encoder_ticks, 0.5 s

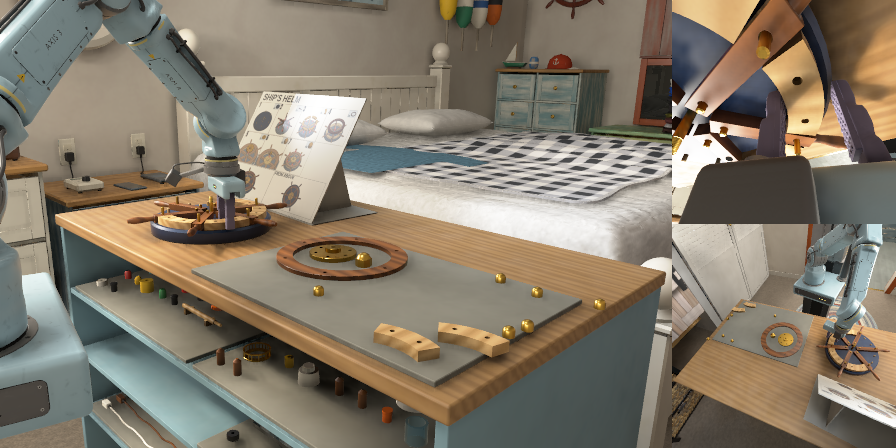R joints -49 48 -21 93 9 51 9, 512 328 41, 0 0 -100, -7 -100 0, 36. Torso joints 506. Base. Camera 95 -767 332, 51 82 -25, 85 -52 1
1485,2591,1808,3106,2151,2628,2151,36,506,0,0,2048

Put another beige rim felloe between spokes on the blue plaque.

1498,2543,1791,3127,2129,2661,2146,36,506,0,0,2048
